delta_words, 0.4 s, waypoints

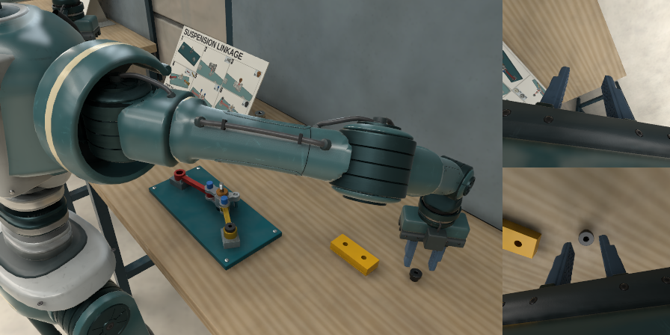R 332 634 556, 0 100 0, 98 0 -21, 36. L -432 409 1011, 0 100 0, -100 0 4, 46. Base. Camera 687, 0 59 81, 100 1 0

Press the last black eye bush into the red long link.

R down 4 near 1 tipaway 0 L right 0 B500500500
